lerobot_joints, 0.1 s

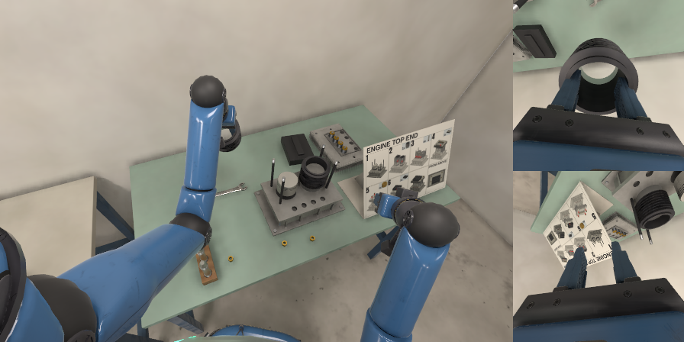R joints 8 0 142 0 -100 0, 490 -270 328, 67 -9 -74, 14 99 0, 40. L joints -2 34 105 -5 -113 6, 649 211 362, 44 6 -89, -12 99 1, 53. Torso joints 802. Base. Camera 107 14 881, 61 10 -79, 17 -99 0
{"right_j1.pos": 7.9, "right_j2.pos": 0.4, "right_j3.pos": 142.4, "right_j4.pos": 0.1, "right_j5.pos": -100.5, "right_j6.pos": 0.4, "right_grip.pos": 42, "left_j1.pos": -2.5, "left_j2.pos": 34.0, "left_j3.pos": 105.3, "left_j4.pos": -5.3, "left_j5.pos": -112.9, "left_j6.pos": 6.3, "left_grip.pos": 56, "t1.pos": 801.6, "forward.pos": 0.0, "left.pos": 0.0, "turn_left.pos": 0.0}

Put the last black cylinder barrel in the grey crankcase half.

{"right_j1.pos": 8.0, "right_j2.pos": 0.1, "right_j3.pos": 142.8, "right_j4.pos": 0.3, "right_j5.pos": -100.4, "right_j6.pos": 0.3, "right_grip.pos": 42, "left_j1.pos": -7.8, "left_j2.pos": 35.7, "left_j3.pos": 103.8, "left_j4.pos": -4.9, "left_j5.pos": -113.7, "left_j6.pos": 16.3, "left_grip.pos": 76, "t1.pos": 802.2, "forward.pos": 0.0, "left.pos": -0.2, "turn_left.pos": 0.0}
